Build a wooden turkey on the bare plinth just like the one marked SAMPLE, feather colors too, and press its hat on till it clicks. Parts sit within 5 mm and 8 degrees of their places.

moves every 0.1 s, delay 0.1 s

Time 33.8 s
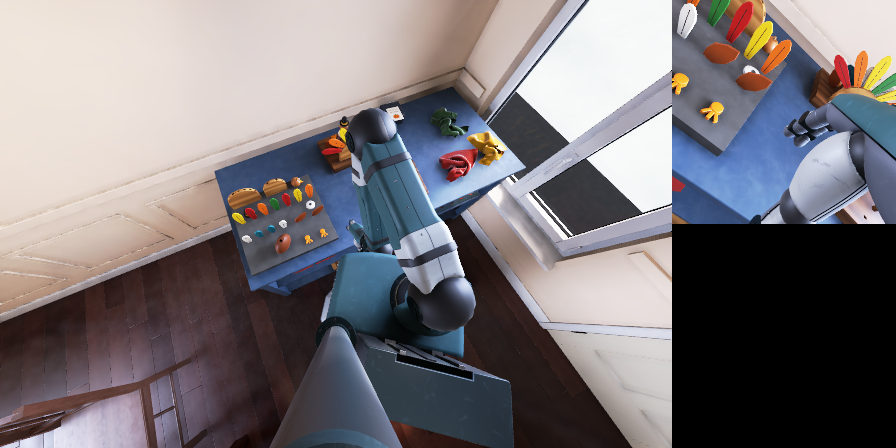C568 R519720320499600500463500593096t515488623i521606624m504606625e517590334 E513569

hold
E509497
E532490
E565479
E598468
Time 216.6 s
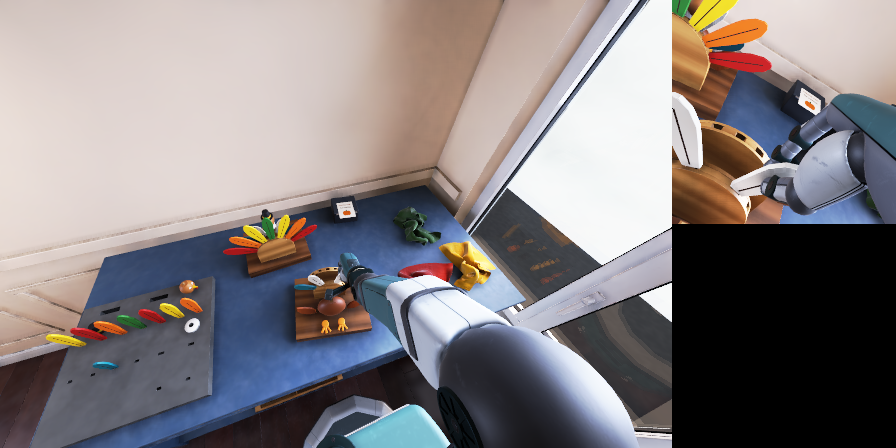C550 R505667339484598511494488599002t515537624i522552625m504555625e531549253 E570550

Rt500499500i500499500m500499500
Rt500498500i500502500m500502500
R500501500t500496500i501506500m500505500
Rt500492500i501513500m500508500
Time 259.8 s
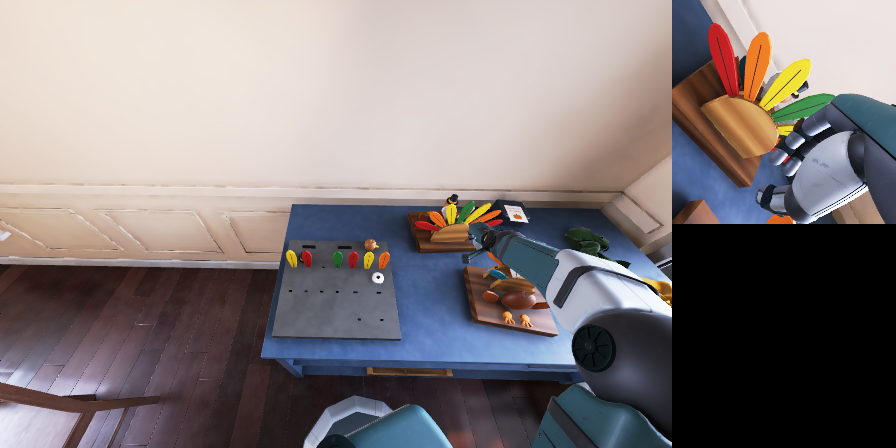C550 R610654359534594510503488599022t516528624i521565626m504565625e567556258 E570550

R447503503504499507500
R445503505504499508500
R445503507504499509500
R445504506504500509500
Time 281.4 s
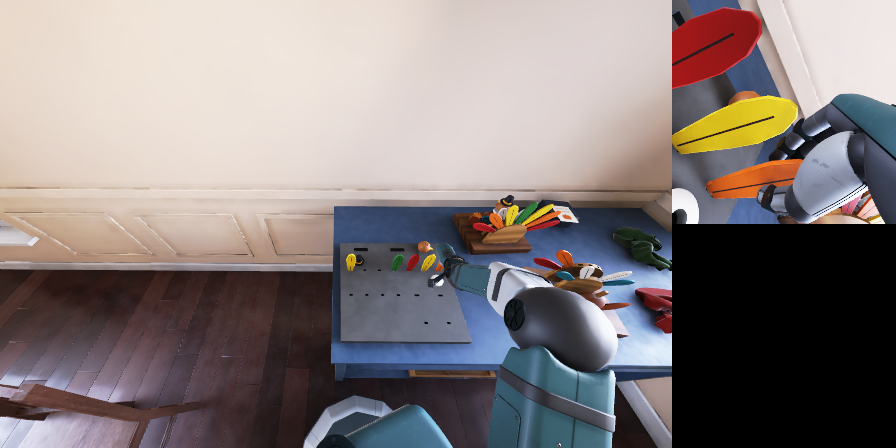C550 R603687364540589521493480598016t515531624i521561626m504562625e569575273 E570550

Rt500504500i500494500m500495500
Rt500503500i500494500m500495500
Rt500504500i500494499m500495500
Rt500504500i500494499m500495500
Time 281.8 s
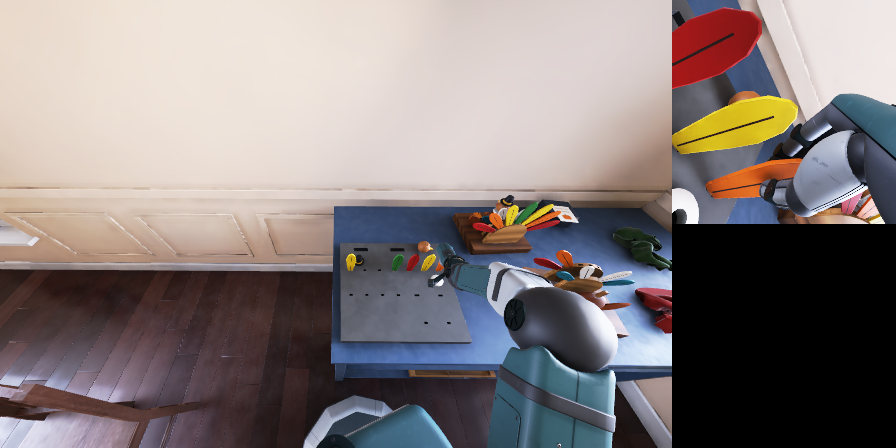C550 R603687364540589521493480598006t515535624i521554626m504557625e569575273 E570550

Rt500504500m500495500
R500499500t500501500i500499500m500499500
R500494500t501505498i499498499m501499499
R500488500t501509497i499495498m501498498
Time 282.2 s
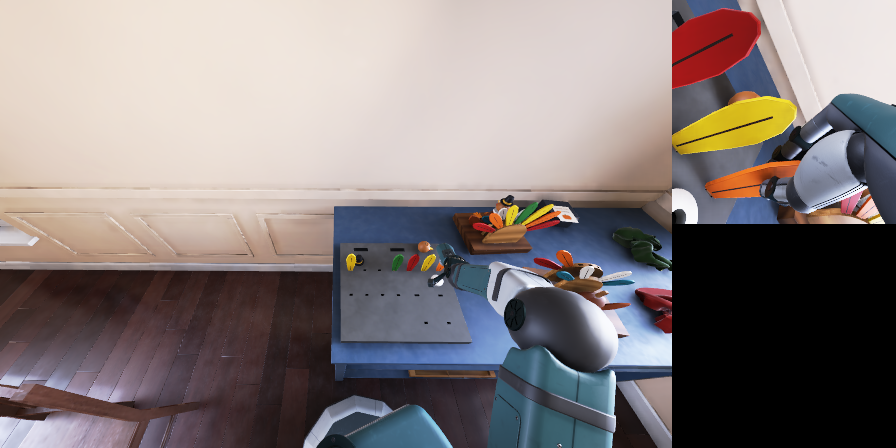C550 R603686364540589521493480598004t515535625i521553626m504555626e569575272 E570550

R500483500t501511496i499493497
R498481497m500497498
R487477487500501503500t501510497i500493497
R475473476501502505500m500496499
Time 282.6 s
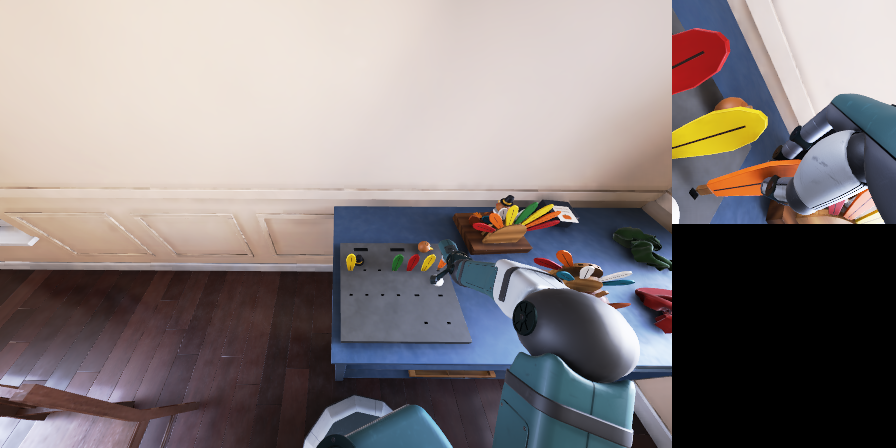C550 R601678361538590520494480598002t515537624i521553625m504554625e566568268 E570550

R467474471502502507500m500497499
R463478471502502509500
R460480474501503510500
R457479477501502511500
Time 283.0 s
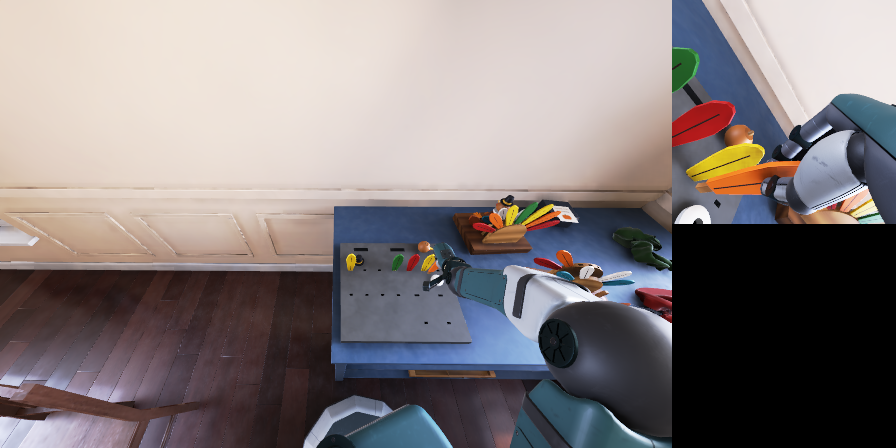C550 R583667348526594522501477597002t515536624i522552625m504554625e559554258 E570550

R455478480501502512500
R453478483501502513500
R452479486501502513500
R450480487501502513500
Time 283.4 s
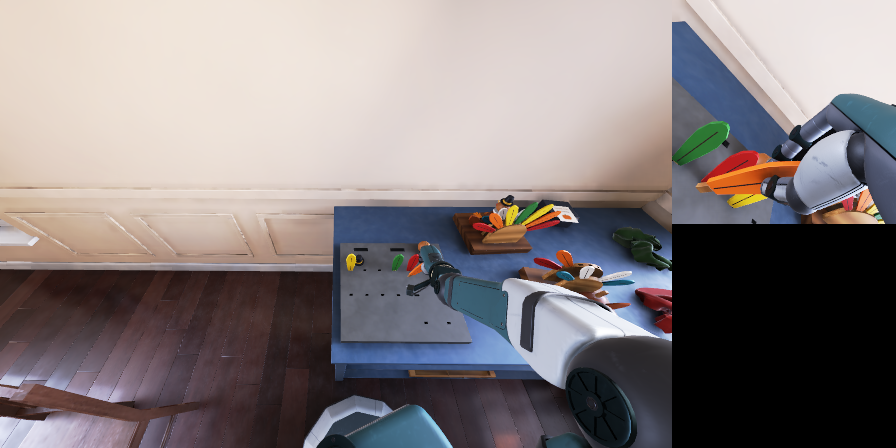C550 R566659342512596524507475597002t515536624i522552625m504554625e551545248 E570550

R450481492500502514500
R450481497499501513500
R450480500499501513500
R451479501499501512500
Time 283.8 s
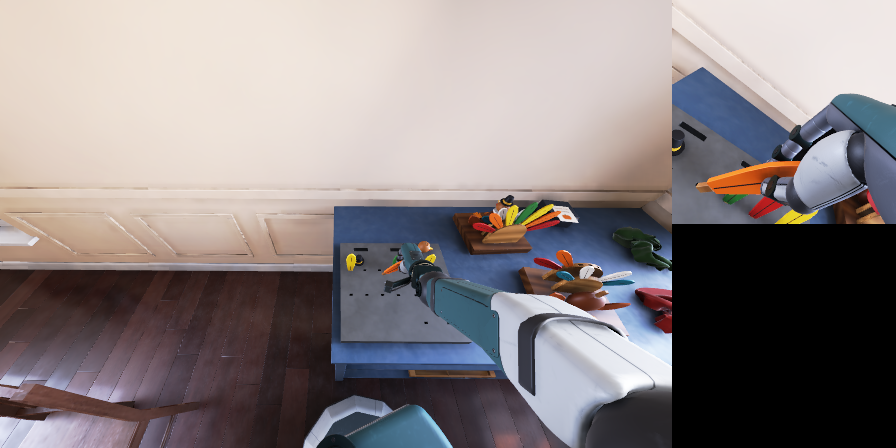C550 R545650340494597524514477596002t515536624i522552625m504554625e545540241 E570550

R451478504499500511500
R451478507499499511500
R450479509498499510500
R449480510498498509500
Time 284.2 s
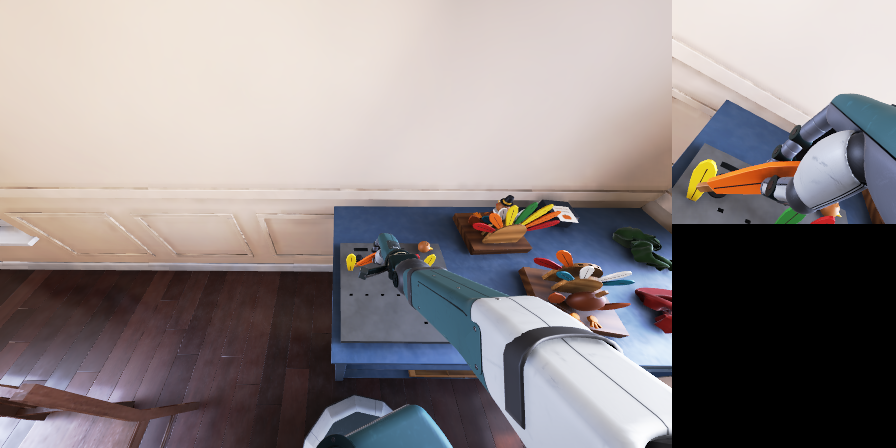C550 R524641342479595521516482597002t515536624i522552625m504554625e540538237 E570550

R451481510498498508500
R457483508499498506500
R473489504500498504500
hold
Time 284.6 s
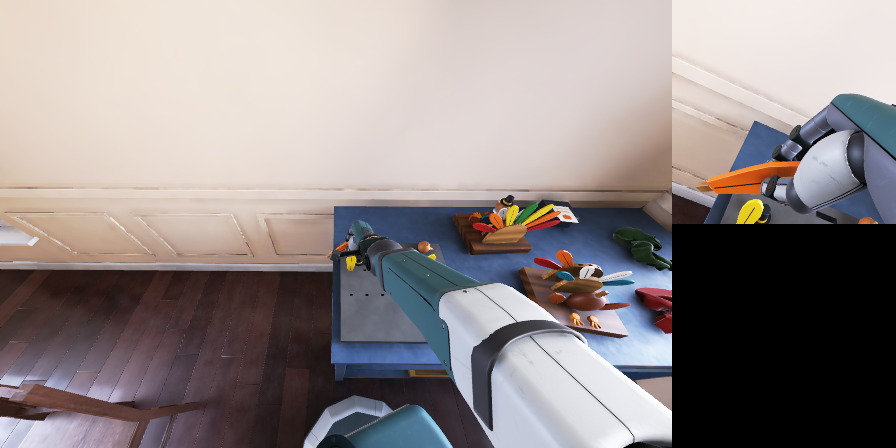C550 R507634346470594519515485598002t515536624i522552625m504554625e536539237 E570550

hold
hold
R499500500
hold
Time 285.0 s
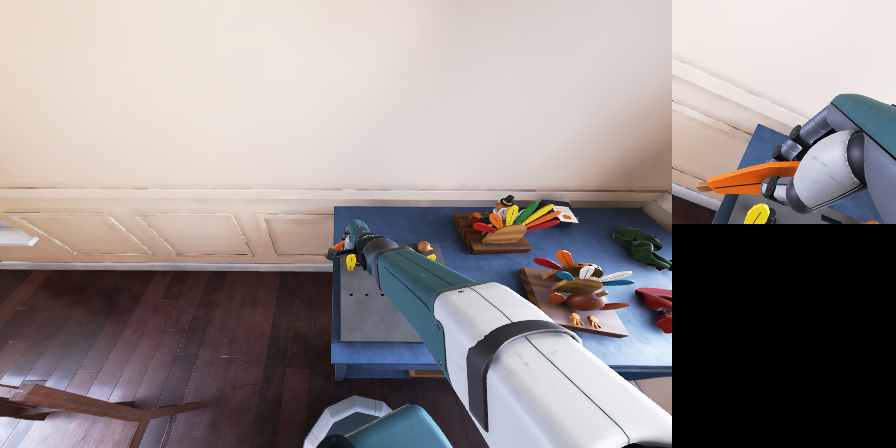C550 R506634346470593519515485598002t515536624i522552625m504554625e536539237 E570550

B502500491
B504500476
R503500500 B507500458
B509500444
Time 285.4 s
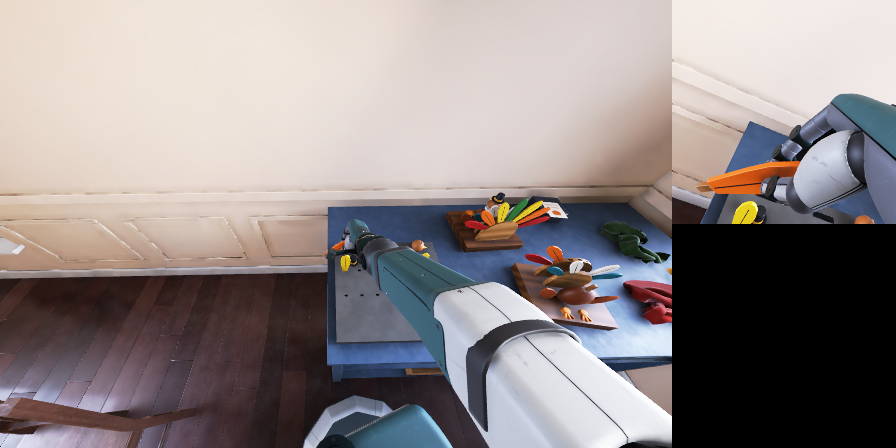C550 R507634346470593519515485598002t515536624i522552625m504554625e536539237 E570550

R502499500 B510499436
B511499432
R500499500500500500500 B511499435
B509499443
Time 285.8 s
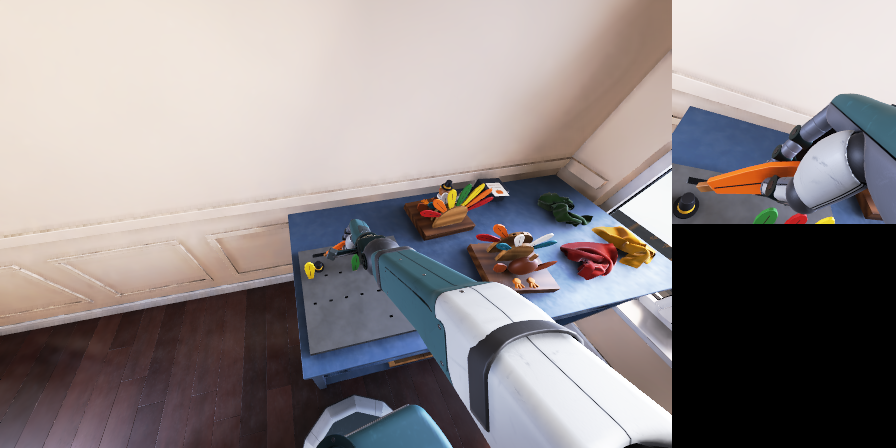C550 R507634346470593519515485598002t515536624i522552625m504554625e536539237 E570550

B507500455
R499500499 B505500470
R499500499
R499500499 B503500498
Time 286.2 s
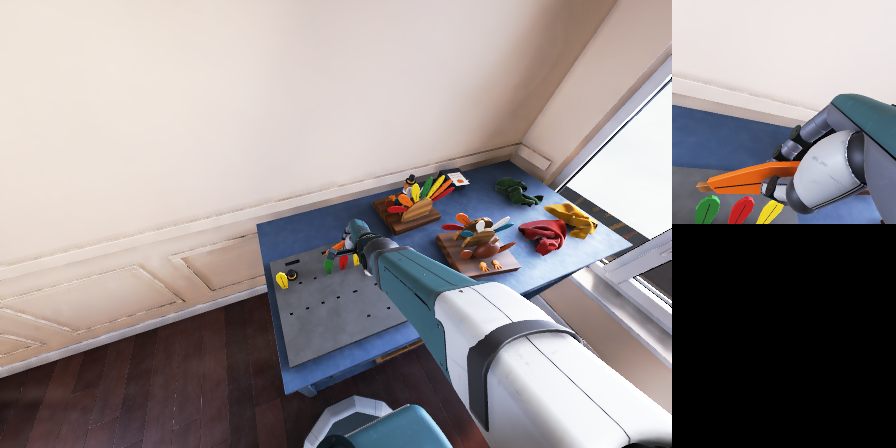C550 R506634346470593519515485598002t515536624i522552625m504554625e535539237 E570550

B508500501
B514500501
B519500500
B524500500
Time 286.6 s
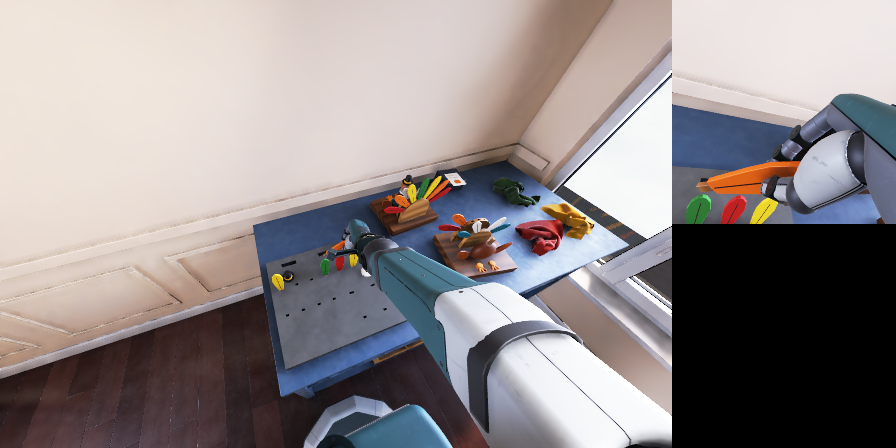C550 R506634346470593519515485598002t515536624i522552625m504554625e536539237 E570550

B530500500
B535500499
B540500499
R500500500 B544500499
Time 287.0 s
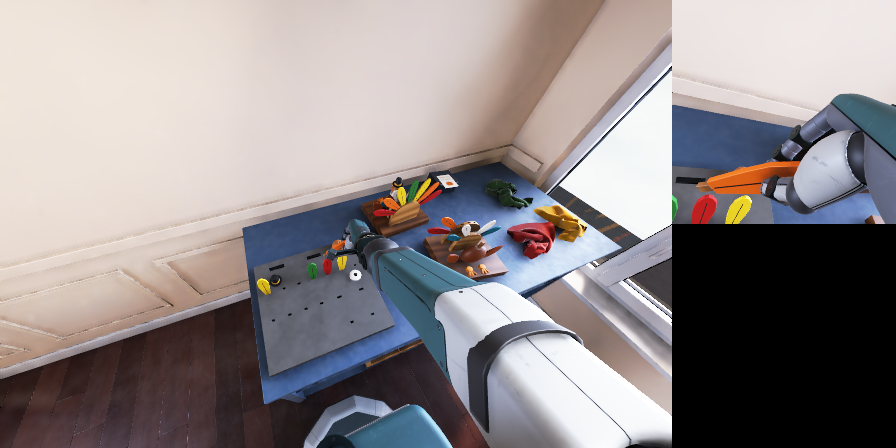C550 R506634346470593519515485598002t515536624i522552625m504554625e536539237 E570550

B549500499
B553500499
B557500499
B560500499
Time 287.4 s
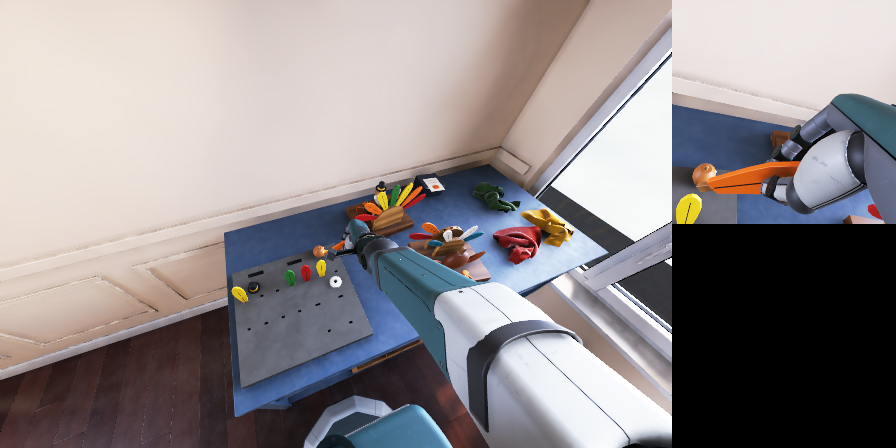C550 R506634346470593519515485598002t515536624i522552625m504554625e536539237 E570550

B564500498
B566500498
B569500498
B571500499
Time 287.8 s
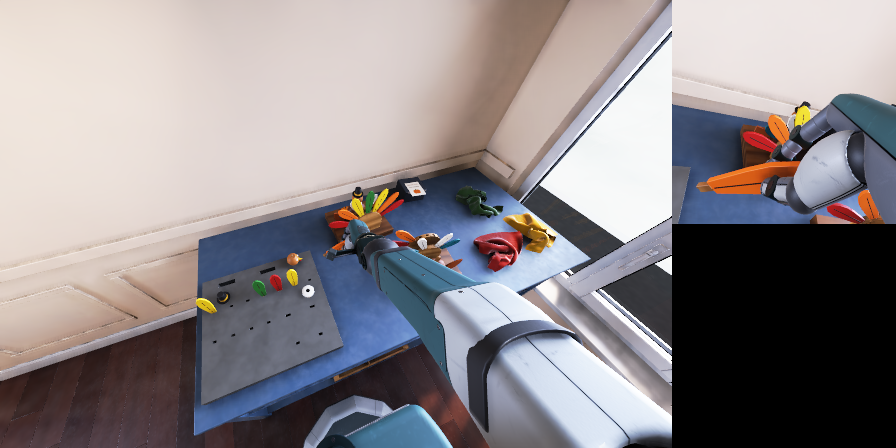C550 R506634346470593519515485598002t515536624i522552625m504554625e536539237 E570550

Rt502511497 B572500499
B573500498
B575500498
B575500498
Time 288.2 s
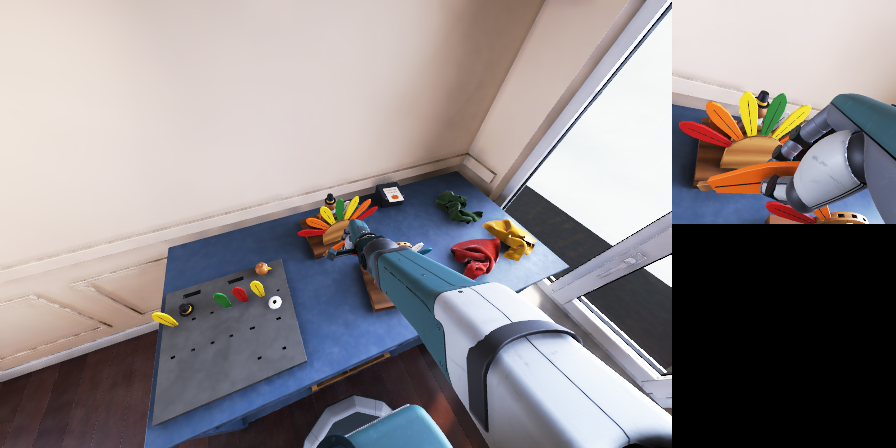C550 R506634346470593519515485598002t515537624i522553625m504554625e536539237 E570550

B575500498
B574500498
B573500499
B572500499
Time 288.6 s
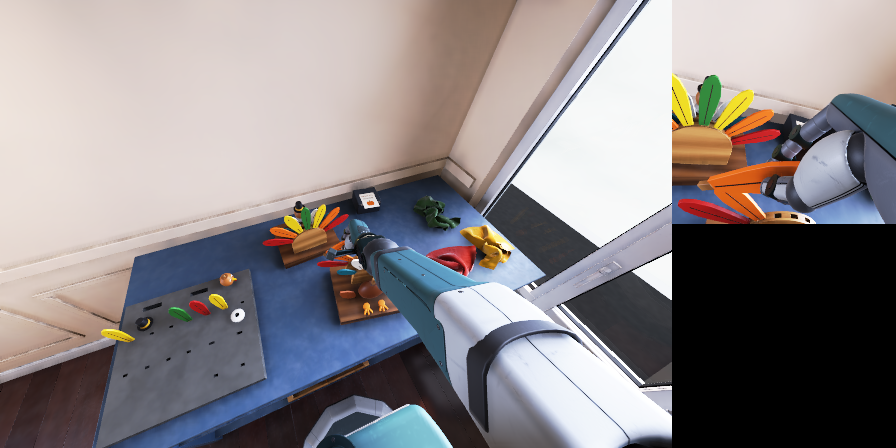C550 R506634346470593519515485598002t515537624i522553625m504554625e536539237 E570550

B570500498
B568500498
B565500499
B562500499
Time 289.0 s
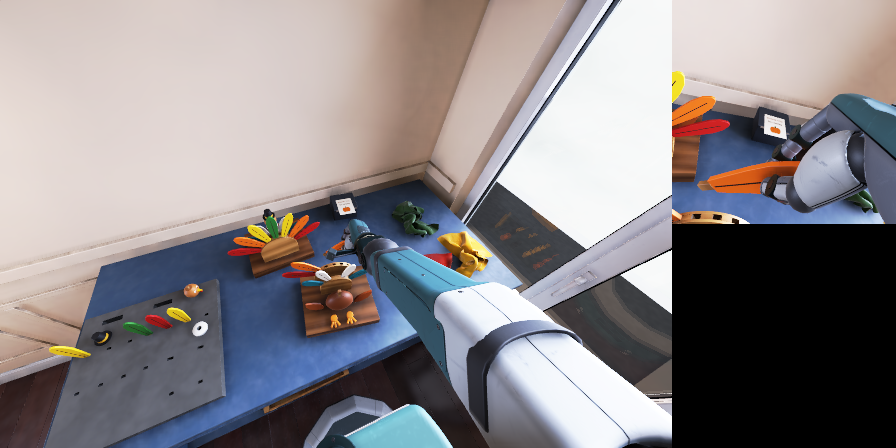C550 R506634346470593519515485598002t515537624i522553625m504554625e536539237 E570550

B559500499
B556500499
B552500499
B547500499
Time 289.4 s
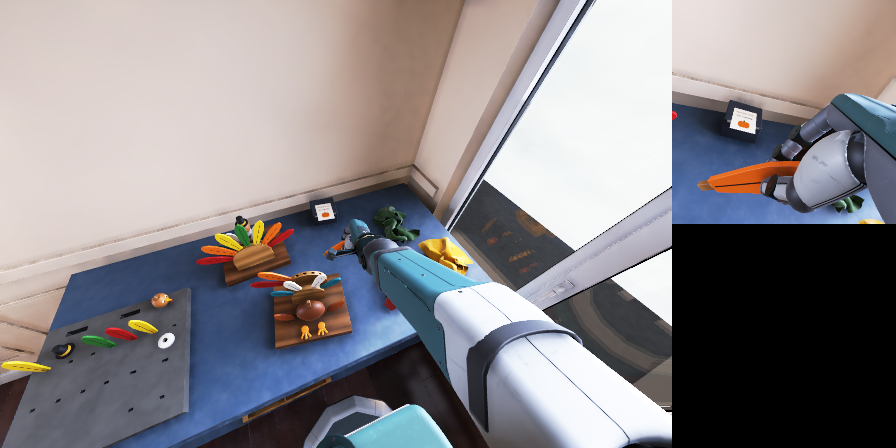C550 R506634346470593519515485598002t515537624i522553625m504554625e535539237 E570550

B543500499
B538500499
B533500499
B527500499
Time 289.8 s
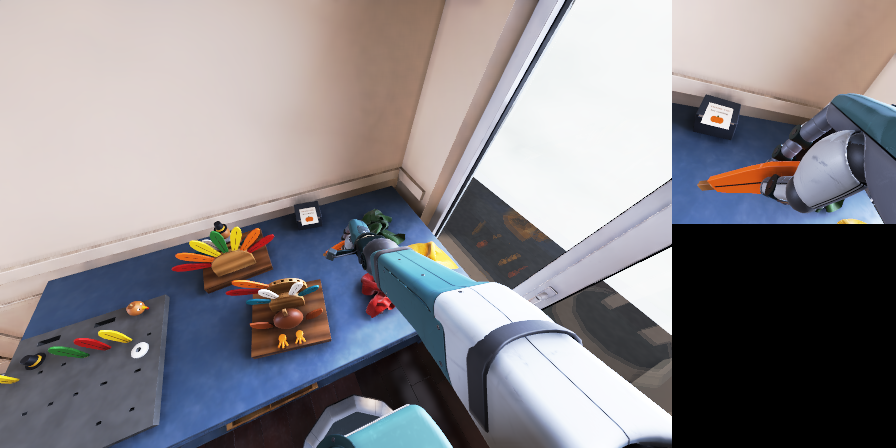C550 R506634346470593519515485598002t515537624i522553625m504554625e535539237 E570550

B522500499
B517500500
B512500500
hold
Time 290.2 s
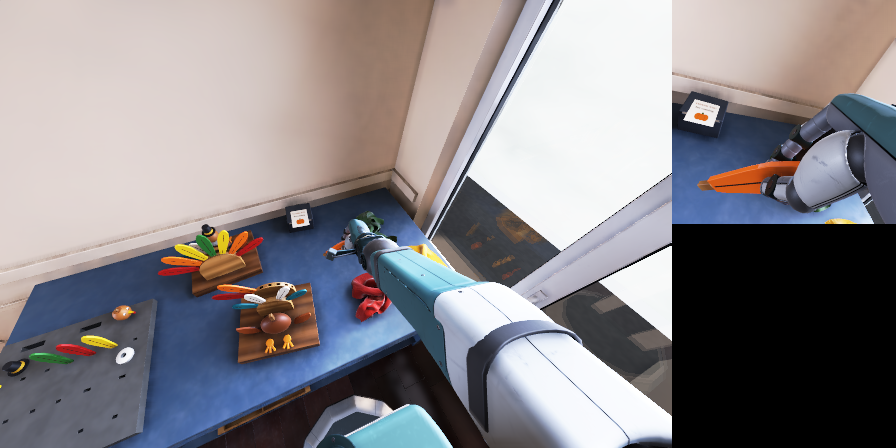C550 R506634346470593519515485598002t515537624i522553625m504554625e535539237 E570550

B502500505
B502500518
B503500535
R500500500 B505500550
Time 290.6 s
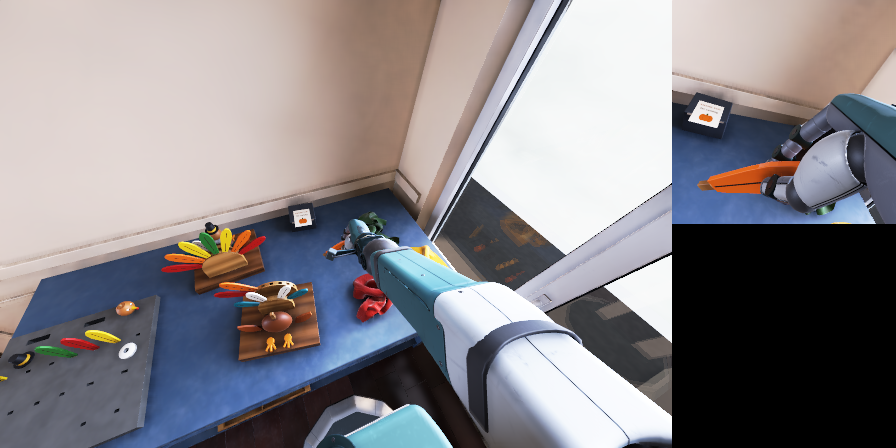C550 R506634346470593519515485598002t515537624i522553625m504554625e535539237 E570550

R498500500 B506500561
B507500566
B507500567
R500499499 B507500564
